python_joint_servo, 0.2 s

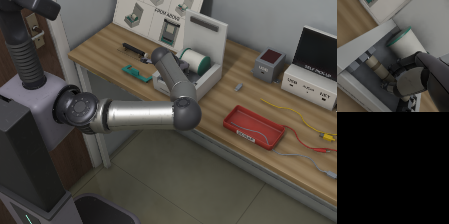R joints 113 72 64 124 -121 -65 68, 483 -216 65, 0 0 -100, 99 -14 0, 10, tips 13 28 104, 20 51 106, 5 51 105, -8 34 53. Torso joints 724. Base. Camera -464 -795 1095, 56 38 -74, 51 -86 -5
arm.servo_j([1.968, 1.262, 1.114, 2.165, -2.114, -1.136, 1.181])
arm.gripper.move(0.010)
arm.move_thumb(0.013, 0.028, 0.104)
arm.move_index(0.020, 0.051, 0.106)
arm.move_middle(0.005, 0.051, 0.105)
arm.move_ring(-0.008, 0.034, 0.053)
torso.move(0.724)
base.move(0.000, 0.000, 0.000)

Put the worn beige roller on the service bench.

arm.gripper.move(0.000)
arm.move_thumb(0.016, 0.055, 0.091)
arm.move_index(0.017, 0.035, 0.100)
arm.move_middle(0.005, 0.039, 0.099)
arm.move_ring(-0.008, 0.034, 0.051)
